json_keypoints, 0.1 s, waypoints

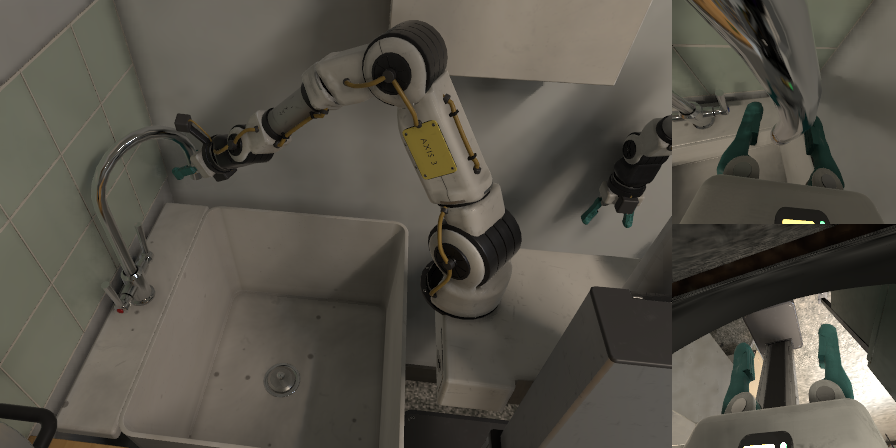R 385 -178 936, 0 0 -100, 0 -100 0, 72. L 275 689 1095, 32 76 -56, 92 -38 0, 46. Camera -445 325 1718, 69 8 -72, 12 -99 1
{"right": {"points": [384.9, -177.3, 1056.2, 384.7, -131.6, 936.1, 384.7, -223.6, 936.3]}, "left": {"points": [236.3, 597.3, 1162.0, 305.1, 676.3, 1094.9, 244.5, 701.6, 1094.7]}}

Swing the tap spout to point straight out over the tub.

{"right": {"points": [384.8, -177.1, 1057.1, 384.7, -131.3, 937.0, 384.7, -223.3, 937.1]}, "left": {"points": [237.2, 597.6, 1161.4, 291.0, 683.1, 1094.5, 259.9, 696.0, 1094.4]}}
